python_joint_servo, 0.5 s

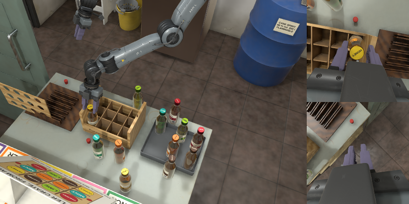R joints -11 28 -13 115 -36 -73 73, 407 -252 1124, 39 -8 -92, -21 -98 0, 15. L joints 30 -3 -34 47 5 -63 52, 600 100 1028, 30 14 -94, 42 -91 -1, 44. Torso joints 788. Base. Camera 968 822 2134, -45 -40 -80, -73 68 6
right.servo_j([-0.188, 0.481, -0.235, 2.000, -0.627, -1.272, 1.266])
right.gripper.move(0.015)
left.servo_j([0.520, -0.048, -0.593, 0.821, 0.089, -1.106, 0.913])
left.gripper.move(0.044)
torso.move(0.788)
base.move(0.000, 0.000, 0.000)

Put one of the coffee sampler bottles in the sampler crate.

left.servo_j([0.501, -0.028, -0.591, 0.915, 0.094, -1.172, 0.903])
left.gripper.move(0.039)
